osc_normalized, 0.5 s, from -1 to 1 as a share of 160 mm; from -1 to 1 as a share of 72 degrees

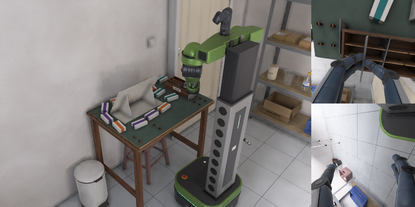R -98 -268 542, -64 -17 -75, 73 18 -66, 126, tips 0 -75 146, 12 74 147, -12 74 147. L 484 -223 937, -6 8 -99, 99 9 -5, 0, tips 0 8 144, 12 -6 147, -12 -6 146. Base. Camera -975 1472 2168, 62 -56 -55, -67 -74 0

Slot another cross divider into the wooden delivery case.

[0.000, 0.000, 0.000, 0.000, 0.000, 0.000, -1.00, 0.000, 0.000, 0.000, 0.000, 0.000, 0.000, 0.000, 0.000, 0.000, -0.002, 0.006, -0.091, -0.027, -0.001, 0.000, 1.00, 0.000, 0.000, 0.000, 0.000, 0.001, -0.008, 0.000, 0.005, -0.012, 0.000, 0.000, 0.000]
